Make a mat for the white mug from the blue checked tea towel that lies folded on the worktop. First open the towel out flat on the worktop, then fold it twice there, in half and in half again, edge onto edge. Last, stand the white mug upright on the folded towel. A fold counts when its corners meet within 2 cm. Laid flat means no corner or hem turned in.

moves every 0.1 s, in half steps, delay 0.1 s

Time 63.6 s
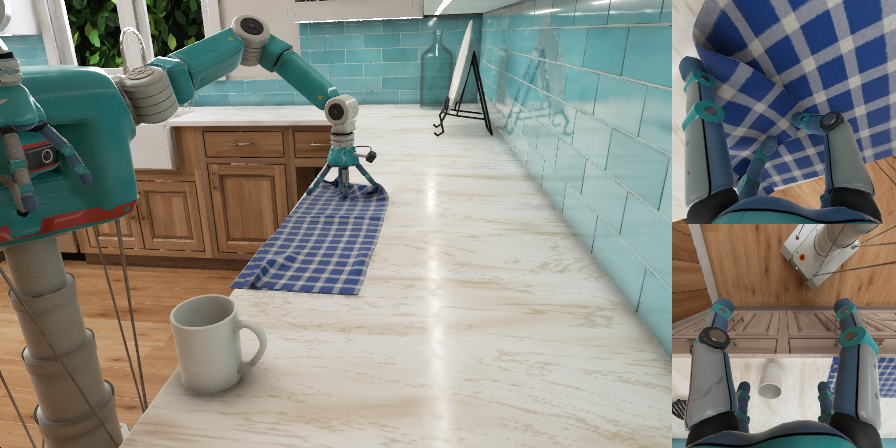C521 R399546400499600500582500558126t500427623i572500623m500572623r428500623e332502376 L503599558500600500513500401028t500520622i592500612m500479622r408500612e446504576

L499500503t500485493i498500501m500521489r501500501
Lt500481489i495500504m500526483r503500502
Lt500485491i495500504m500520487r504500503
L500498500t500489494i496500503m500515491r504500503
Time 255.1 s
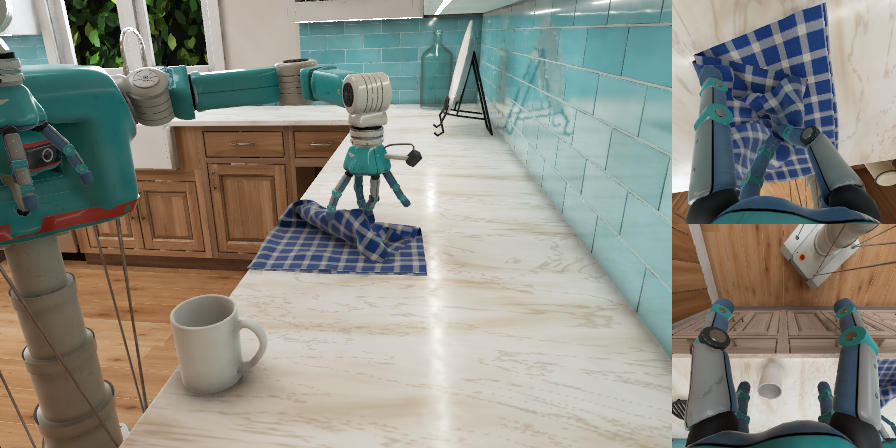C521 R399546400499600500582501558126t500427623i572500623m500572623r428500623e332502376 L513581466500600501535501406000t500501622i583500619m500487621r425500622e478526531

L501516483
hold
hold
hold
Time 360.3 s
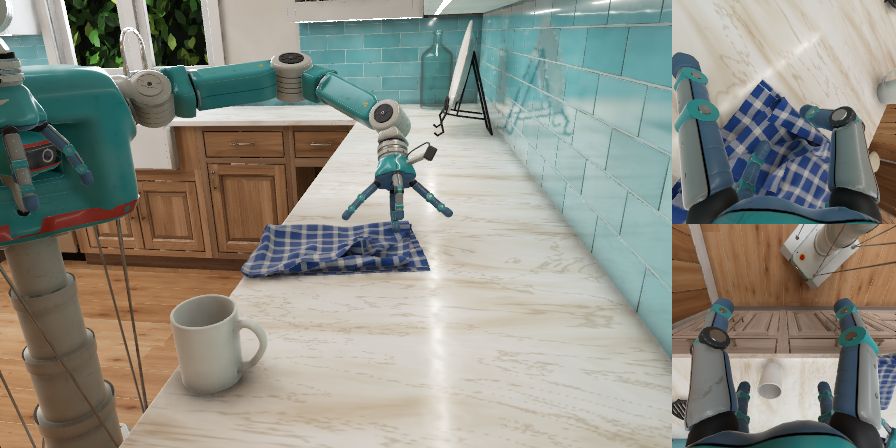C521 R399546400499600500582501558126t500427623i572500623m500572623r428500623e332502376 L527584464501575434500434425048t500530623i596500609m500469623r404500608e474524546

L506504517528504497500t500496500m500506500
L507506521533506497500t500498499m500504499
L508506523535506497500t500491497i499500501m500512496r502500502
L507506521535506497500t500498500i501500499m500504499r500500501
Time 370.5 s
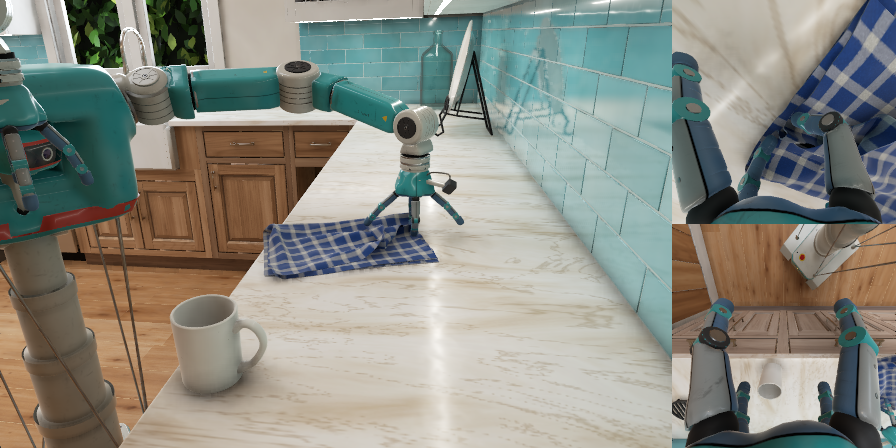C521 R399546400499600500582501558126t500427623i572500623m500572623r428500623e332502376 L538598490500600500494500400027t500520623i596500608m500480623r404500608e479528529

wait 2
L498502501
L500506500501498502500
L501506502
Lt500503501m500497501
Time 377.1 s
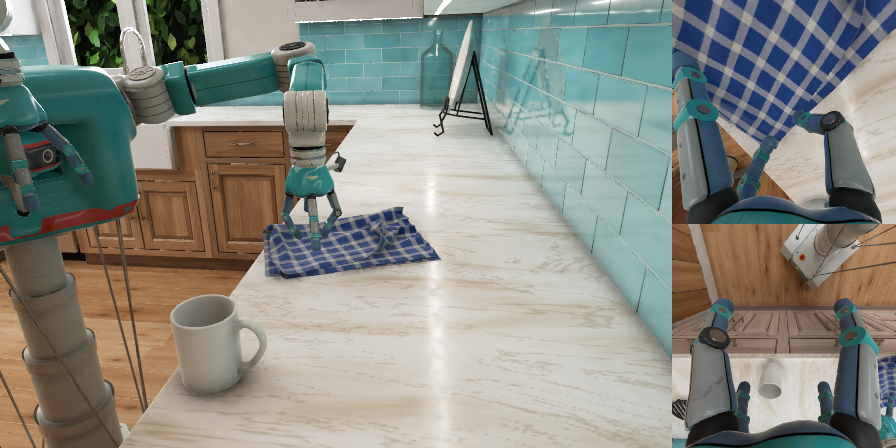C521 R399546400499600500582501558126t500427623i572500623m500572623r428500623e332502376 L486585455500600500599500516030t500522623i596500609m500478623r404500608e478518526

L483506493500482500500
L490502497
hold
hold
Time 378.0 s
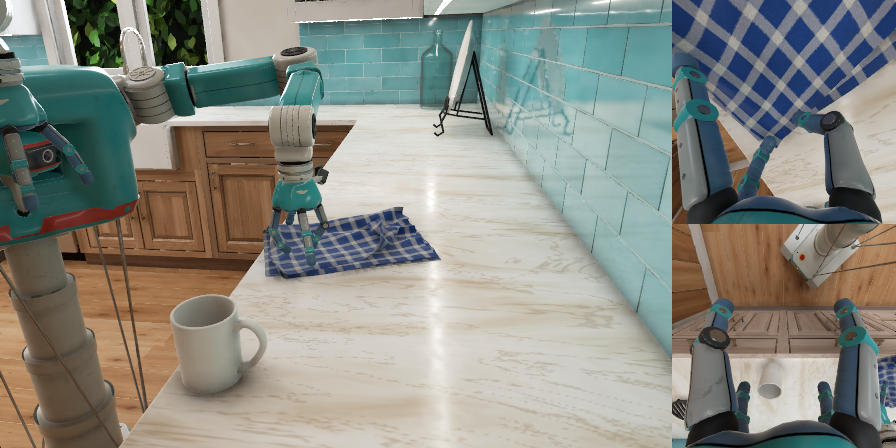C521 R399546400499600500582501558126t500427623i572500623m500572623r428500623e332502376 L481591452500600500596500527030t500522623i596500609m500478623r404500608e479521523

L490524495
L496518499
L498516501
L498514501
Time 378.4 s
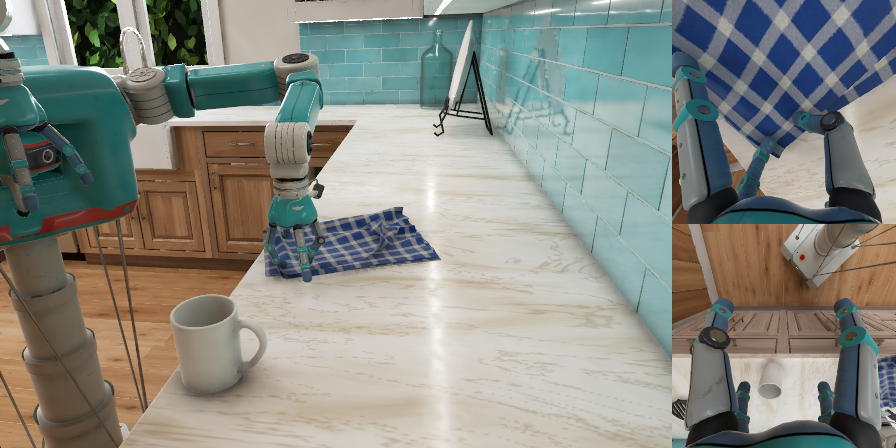C521 R399546400499600500582501558126t500427623i572500623m500572623r428500623e332502376 L479597451500600500596500528030t500522623i596500609m500478623r404500608e479524521

hold
L499502503
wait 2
Lt500496500m500504500
Lm500505500
Lt500495500
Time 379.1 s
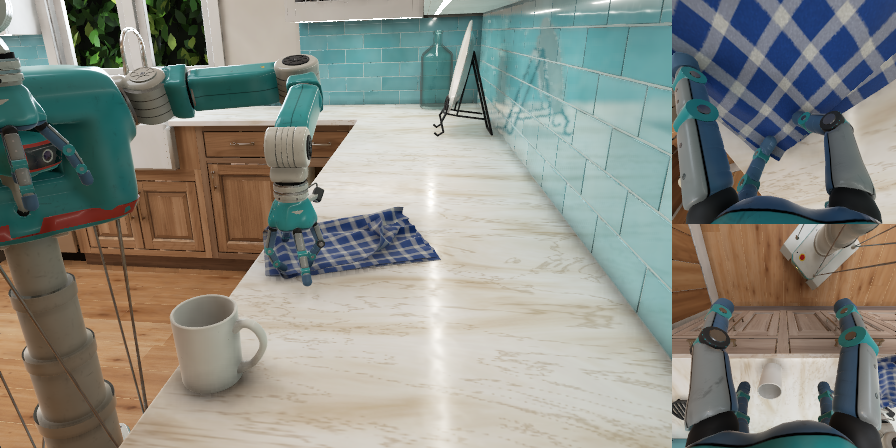C521 R399546400499600500582501558126t500427623i572500623m500572623r428500623e332502376 L479598451500600500596500528029t500521623i596500609m500479623r404500608e480525521

Lt500495500m500505500
Lm500505500
Lt500495500m500505500
Lt500495500m500505500
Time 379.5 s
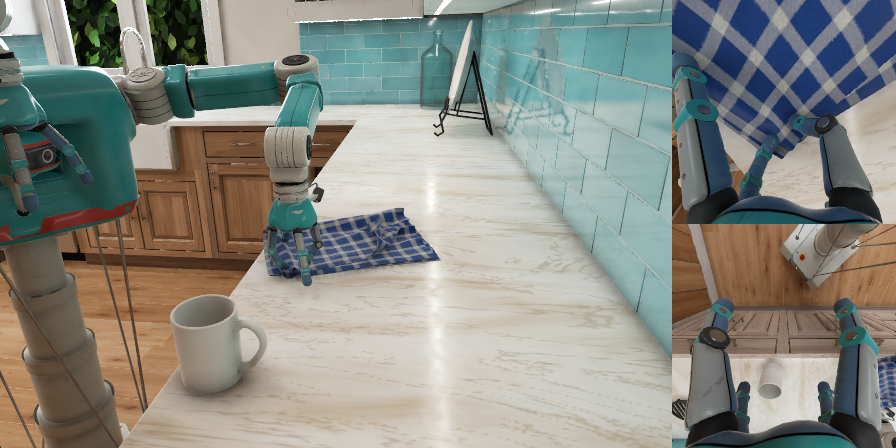C521 R399546400499600500582501558126t500427623i572500623m500572623r428500623e332502376 L479598451500600500596500528018t500515623i596500609m500484623r404500608e480525521

Lt500495500m500506500
Lt500494500m500506500
Lt500497499m500506499
Lt500499499m500507499
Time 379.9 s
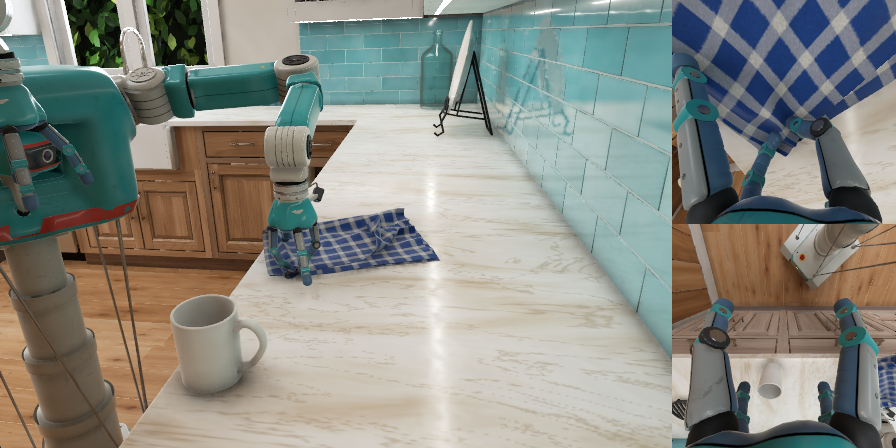C521 R399545400499600500582501558126t500427623i572500623m500572623r428500623e332502376 L479598451500600500596500528010t500512624i596500609m500488624r404500608e480525521

Lt500500499
Lm500505500
Lm500506502
Lm500506502
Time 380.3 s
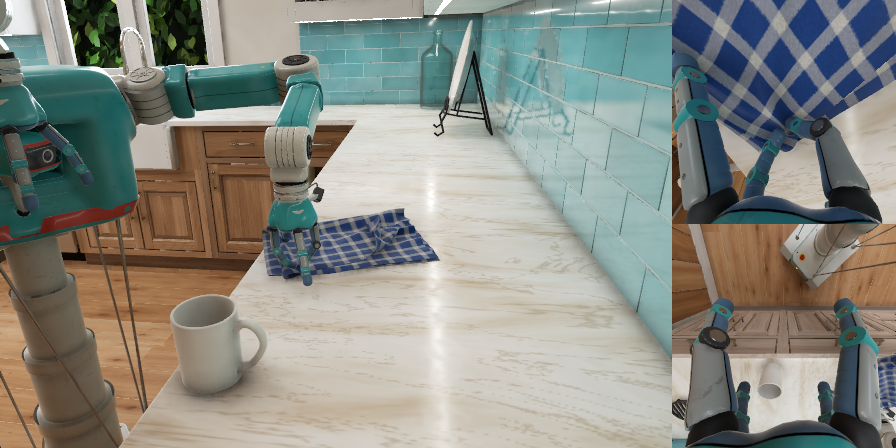C521 R399546400499600500582501558126t500427623i572500623m500572623r428500623e332502376 L479598451500600500596500528004t500512623i596500609m500495623r404500608e480525521

Lt500499500m500506501
Lt500489494i499500501m500513490r502500502
Lt500478487i497500503m500524479r505500504
Lt500472482i494500505m500532470r505500504
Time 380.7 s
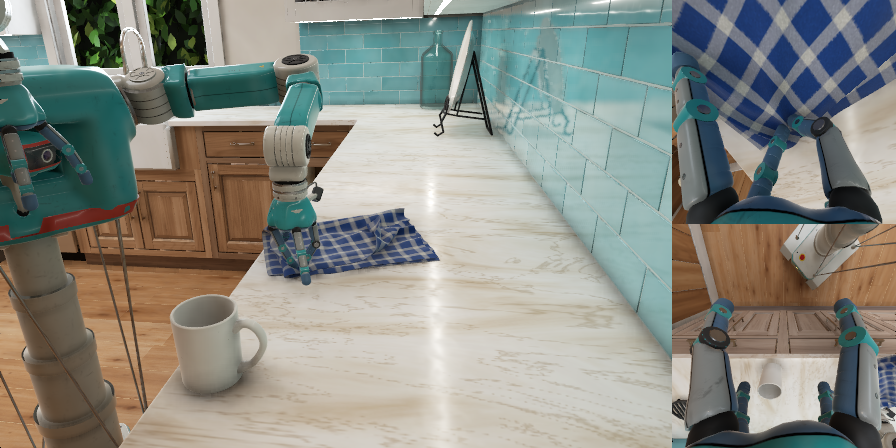C521 R399545400499600500582500558126t500427623i572500623m500572623r428500623e332502376 L479598451500600499596500528001t500514625i596500609m500501625r404500609e480525521

Li493500505r505500504
Lt500475483i494500504m500532472r505500504
Li495500504r505500504
Li494500504r506500504
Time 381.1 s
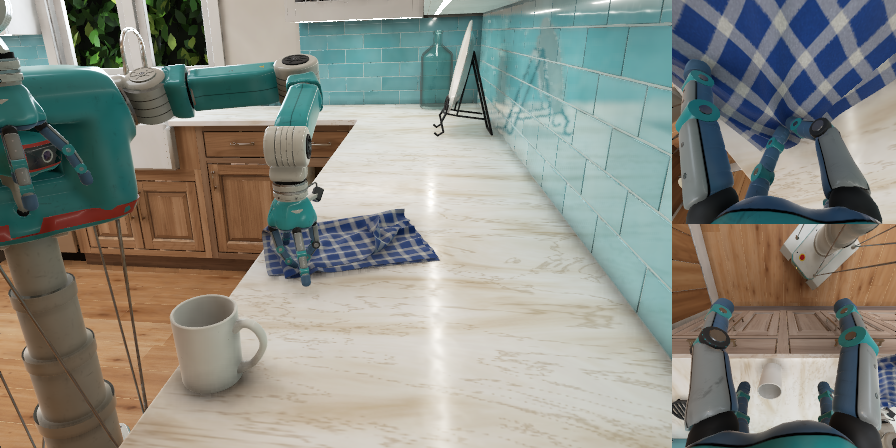C521 R399545400499600500582501558126t500427623i572500623m500572623r428500623e332502376 L479598451500600500596500528000t500512624i589500614m500500624r410500613e480525521

Lr506500504
L501502502r506500504
L501490502i496500502r506500503
L499480504i495500502
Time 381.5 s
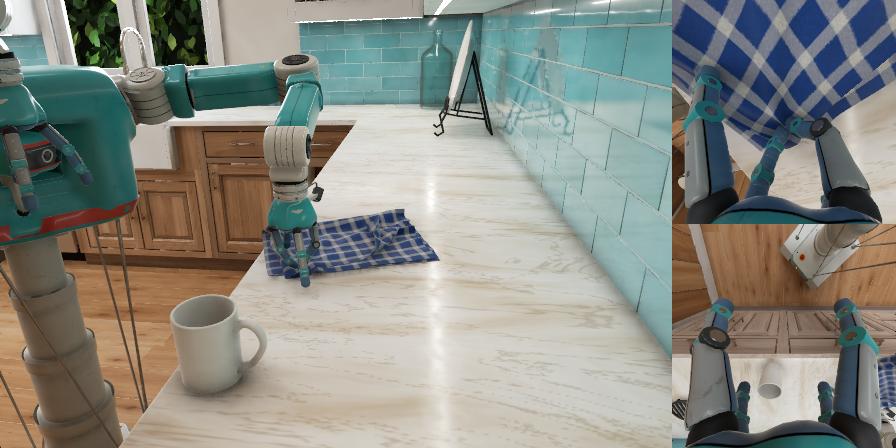C521 R399545400499600500582501558126t500427623i572500623m500572623r428500623e332502376 L479598451500600500596500528000t500512624i583500618m500499624r416500618e480525521

L496476506i495500502r503500502
L492480507i495500502r504500502
hold
L497496503r501500500
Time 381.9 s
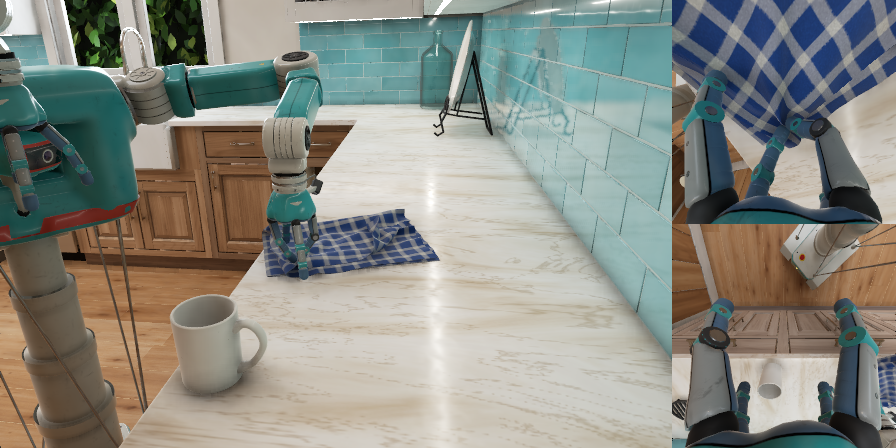C521 R399545400499600500582501558126t500427623i572500623m500572623r428500623e332502376 L478594452500600500596500528000t500512624i577500621m500500624r421500621e479523522

Lr501500500
Lr501500500
hold
L496498501
L491498505500506500500
L484500508500514500500
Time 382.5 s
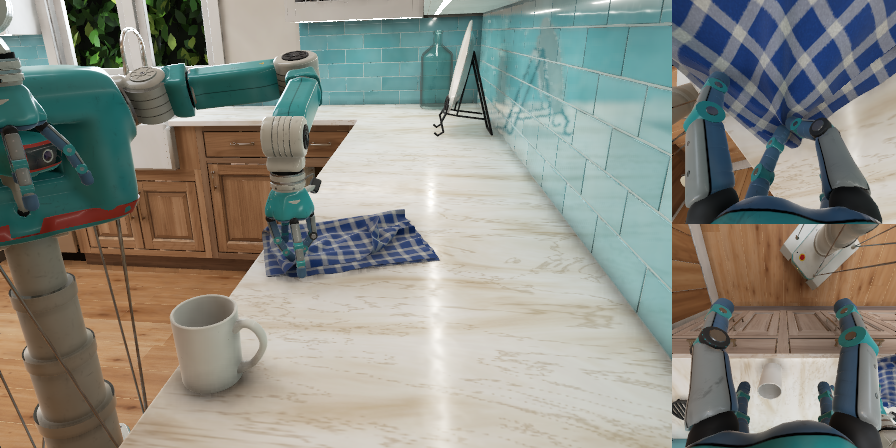C521 R399546400499600500582501558126t500427623i572500623m500572623r428500623e332502376 L477594452500600500596500527000t500512624i576500621m500500624r425500622e479523522

L482506508500518500500
L484510508500516500500e500500500
L489514504500512500500e501502496
L494514500499508498500e501504496
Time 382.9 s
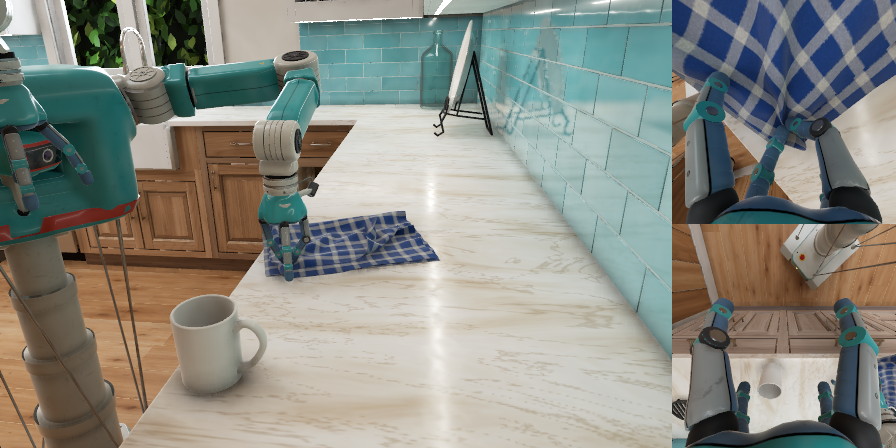C521 R399545400499600500582501558126t500427623i572500623m500572623r428500623e332502376 L474596454500600500599500516000t500512624i576500621m500500624r425500622e479523523

L496510501500504500500t500480488i505500498m500524481r495500498
L496504501t500490495i511500494m500505493r486500492
L496502501t500499499i515500491m500490499r484500491
L494502500m500490499r486500491
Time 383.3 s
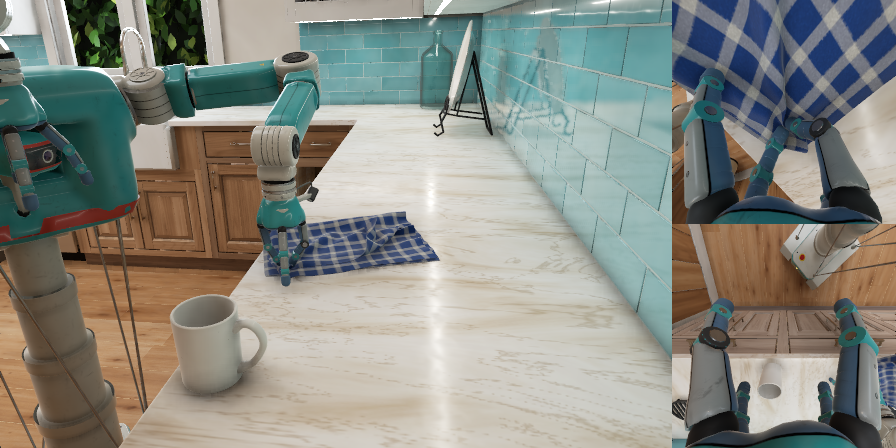C521 R399545400499600500582501558126t500427623i572500623m500572623r428500623e332502376 L474598454500600500599500513000t500510623i582500618m500497624r417500618e479523522

L492500501t500505500i510500493m500487499r490500492
L492498501t500505501i507500495
L494498500t500509501i505500496m500489501
L494498500t500509501m500493501r498500498
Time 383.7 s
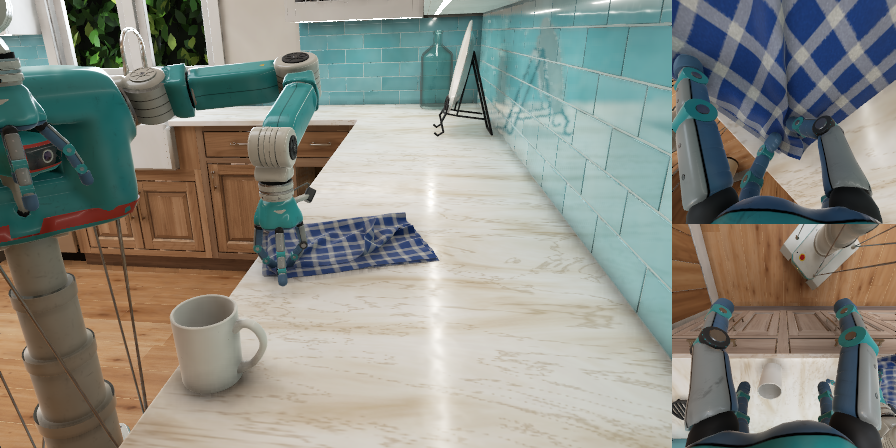C521 R399545400499600500582501558126t500427623i572500623m500572623r428500623e332502376 L472599454500600500599500513014t500513622i595500610m500486622r407500611e479524522

L494498500t500510501m500493502r498500498
L494498500t500510501m500493501r498500498
Lt500508501m500493501r498500498
L496500501t500506501r498500498
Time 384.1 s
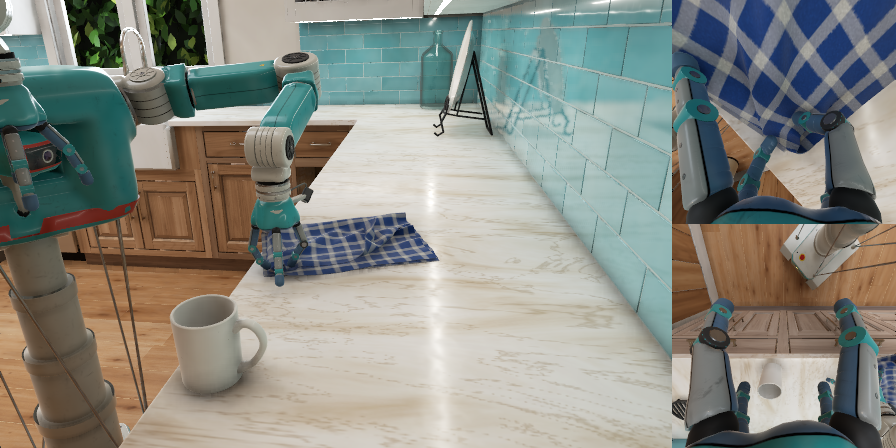C521 R399546400499600500582501558126t500427623i572500623m500572623r428500623e332502376 L471599453500600500599500513030t500523623i596500609m500479623r408500612e479524522

Lt500503500m500499500r496500496
L499496503t500494498i499500501m500510497r496500497
L501482502t500486495i497500503m500521491r499500499
L503468501t500499500i500500499m500501499r496500496
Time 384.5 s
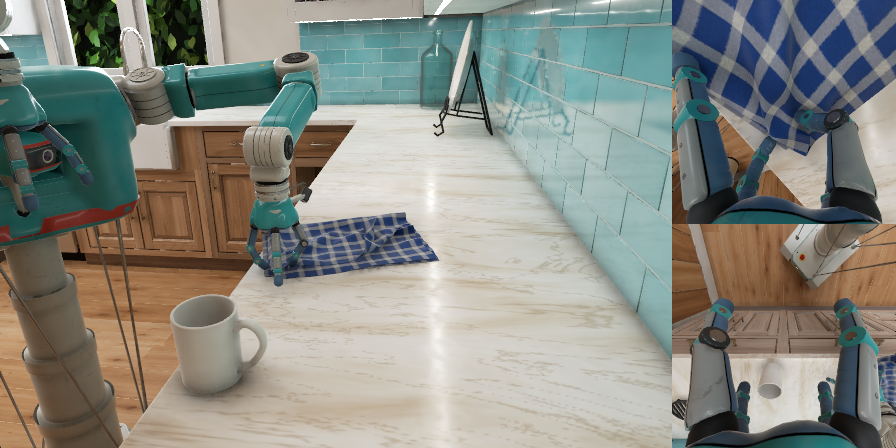C521 R399546400499600500582501558126t500427623i572500623m500572623r428500623e332502376 L471598453500600500599500513029t500522622i596500609m500480622r407500612e479524522

L513458506500504500500t500495499i499500500m500507497r499500499
L526452514500508500500t500505503i502500498m500490505r497500497
L541448520500512500500
L545448521500514500500
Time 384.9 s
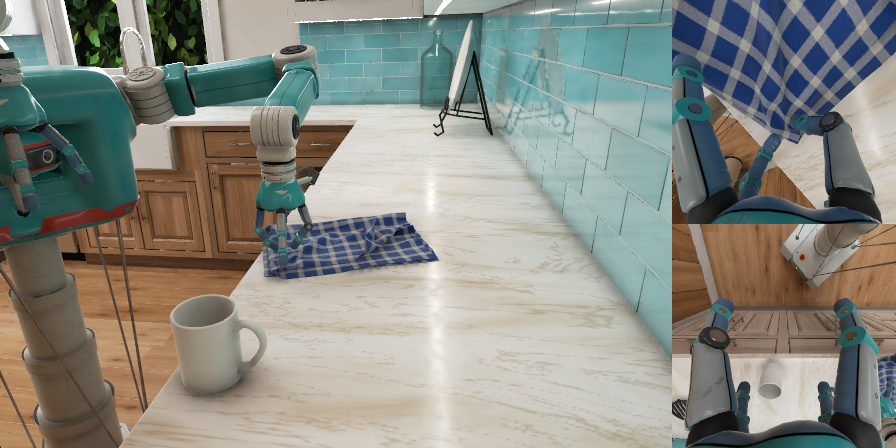C521 R399546400499600500582501558126t500427623i572500623m500572623r428500623e332502376 L475589455500600500600500509021t500519622i595500609m500484621r405500609e479520525

L536458517500512500500
L525470512500508500500
L513484508
L503494503
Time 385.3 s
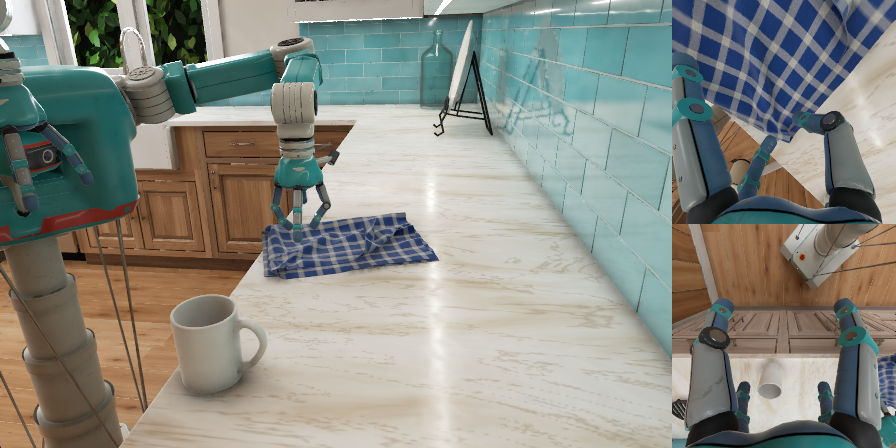C521 R399546400499600500582501558126t500427623i572500623m500572623r428500623e332502376 L482581458500600500600500501029t500521623i596500608m500479623r404500608e478516529

hold
hold
L507496508500506500500
L517492519500512500500
L532490531500520500500
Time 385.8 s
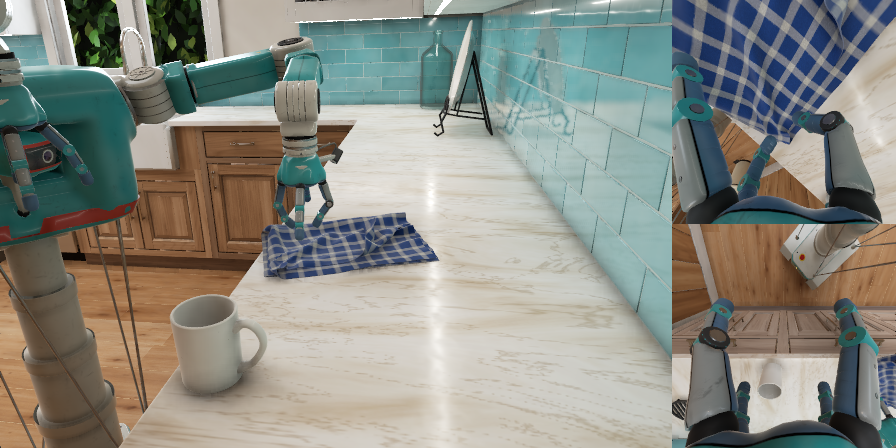C521 R399546400499600500582501558126t500427623i572500623m500572623r428500623e332502376 L483581459500600500600500499029t500521623i596500608m500479623r404500608e477516530

L543488540497528499500
L547486545498532501500
L550484546500534500500
L552486546500534500500
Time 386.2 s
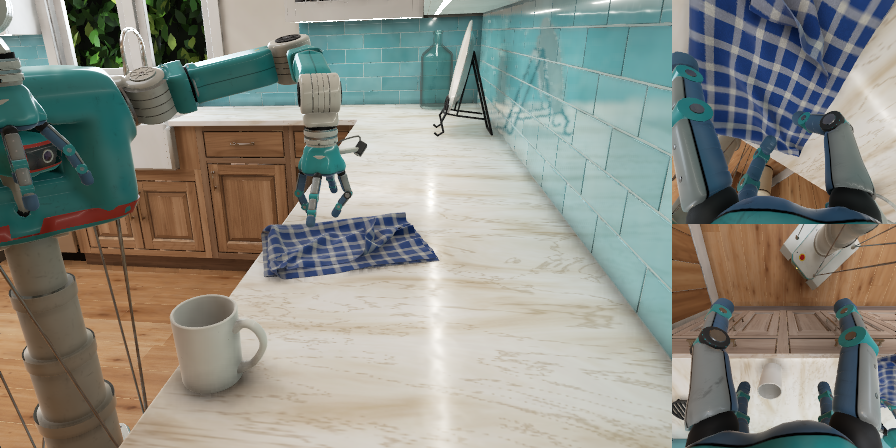C521 R399546400499600500582501558126t500427623i572500623m500572623r428500623e332502376 L493579468499600500597500477029t500521623i596500608m500479623r404500608e476514537

L550486546500534500500
L550486546499534498500
L550484546499532498500
L547486545500530500500
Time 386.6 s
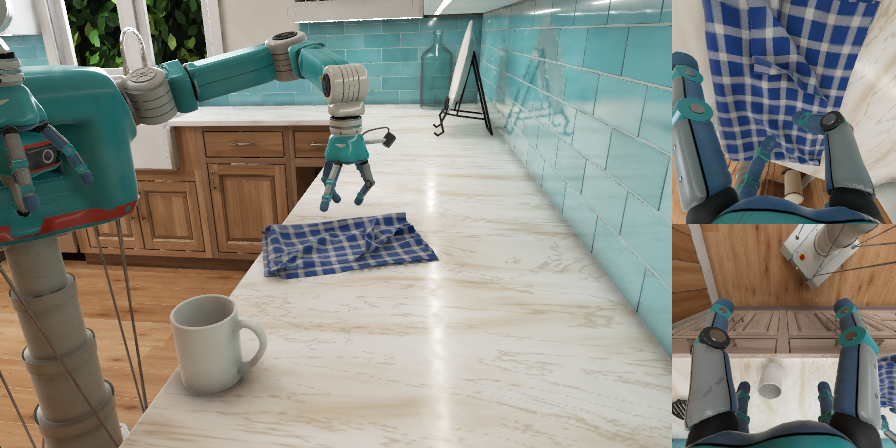C521 R399546400499600500582501558126t500427623i572500623m500572623r428500623e332502376 L505576478500600500588500452029t500521623i596500608m500479623r404500608e474513542

L541488539500528500500
L531490528500522500500
L518492517500512500500
hold
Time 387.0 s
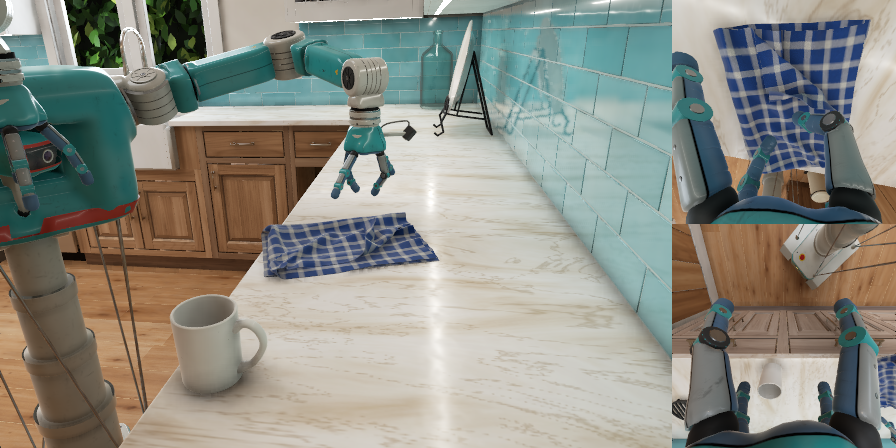C521 R399546400499600500582501558126t500427623i572500623m500572623r428500623e332502376 L513574486500600500578500437029t500521623i596500608m500479623r404500608e472512545

L501496502499502498500
hold
hold
L499502503500494500500
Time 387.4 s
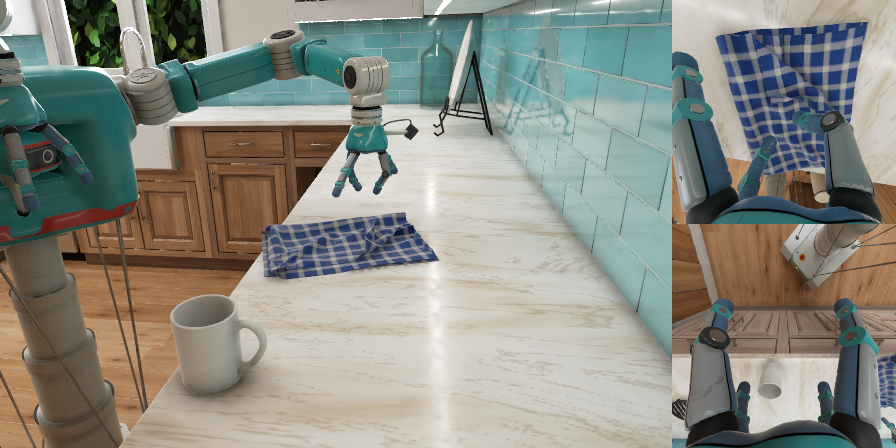C521 R399546400499600500582501558126t500427623i572500623m500572623r428500623e332502376 L514574486500600499577499436029t500521623i596500608m500479623r404500608e472512545

L499506503500486500500
L501510504500478500500
L502514506500472500500
L502516506500470500500
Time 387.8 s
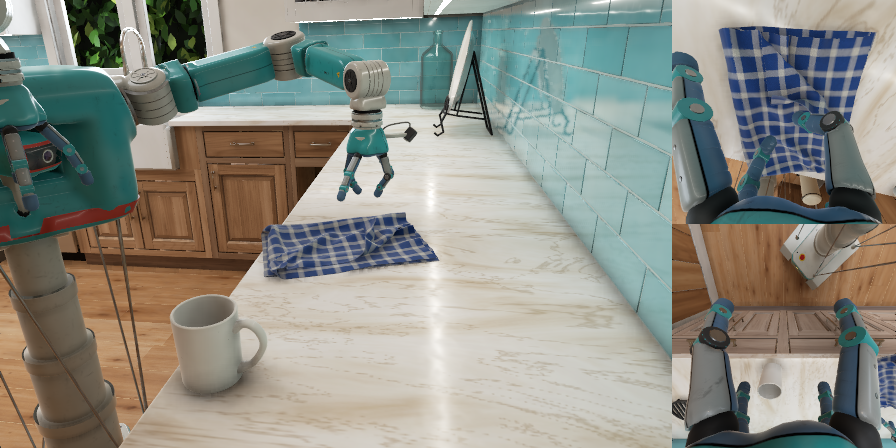C521 R399546400499600500582501558126t500427623i572500623m500572623r428500623e332502376 L514576486500600499584500446029t500521623i596500608m500479623r404500608e472513545

L502516506500468500500e501498497
L502516506500468500500
L502514506500468500500
L502518506502468499500
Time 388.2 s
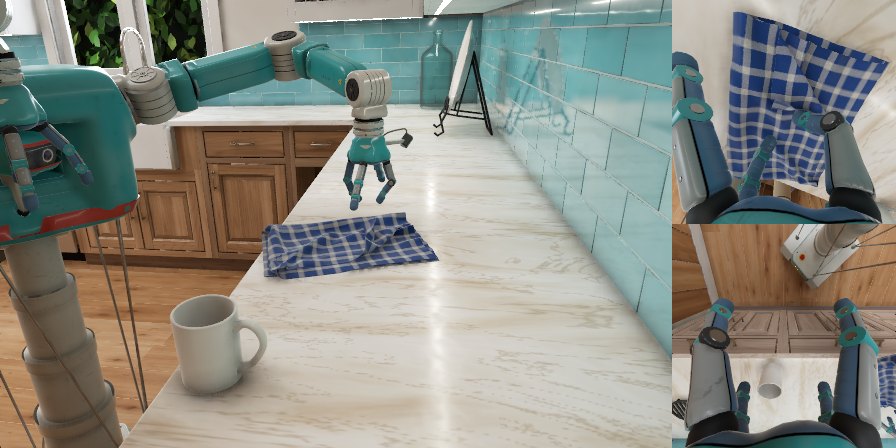C521 R399546400499600500582501558126t500427623i572500623m500572623r428500623e332502376 L515580487500600499595500468029t500521623i596500608m500479623r404500608e473513545

L502518506502470499500
L502520506500472500500
L501524504500474500500
L499528504500480500500
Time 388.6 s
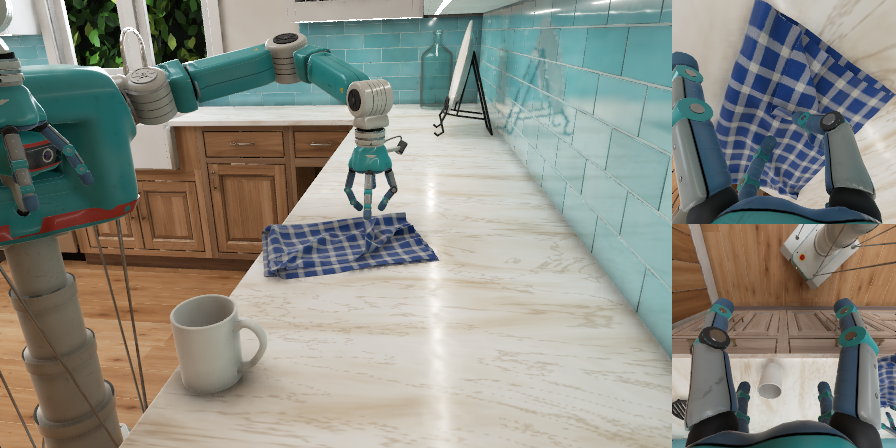C521 R399546400499600500582501558126t500427623i572500623m500572623r428500623e332502376 L515585488500600500600500491029t500521623i596500608m500479623r404500608e473514545

L499528503500490500500
L499528503
L499526503
L498514501
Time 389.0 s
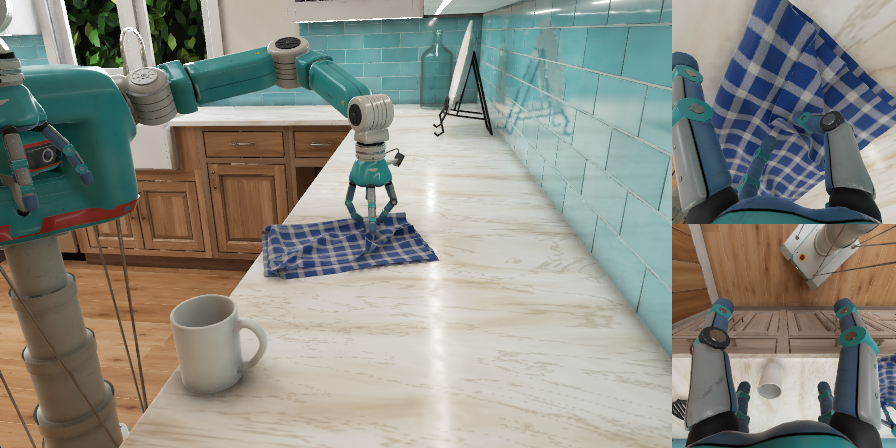C521 R399546400499600500582501558126t500427623i572500623m500572623r428500623e332502376 L515592489500600501600500498029t500521623i596500608m500479623r404500608e474516544

hold
hold
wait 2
L500502500
L500504500t500496500m500505500
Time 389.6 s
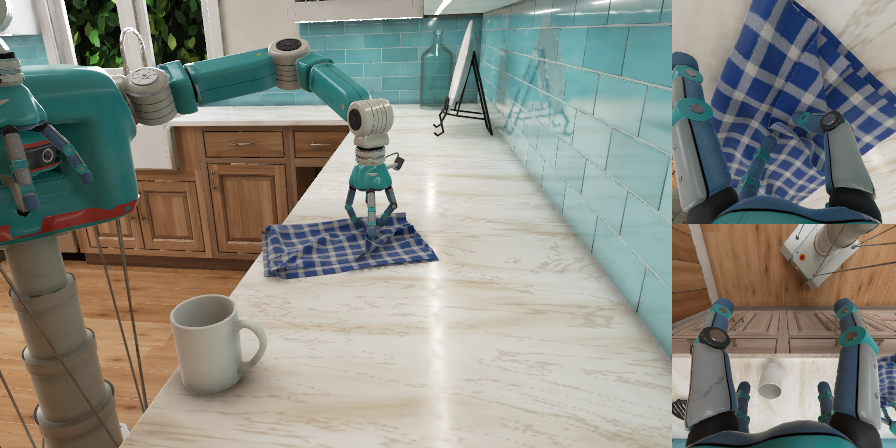C521 R399546400499600500582501558126t500427623i572500623m500572623r428500623e332502376 L515593489500600500600500497029t500521623i596500608m500479623r404500608e474517543

L498502501t500495500
Lt500495500m500506500
L499498503t500495500m500506500
Lt500495500m500506500
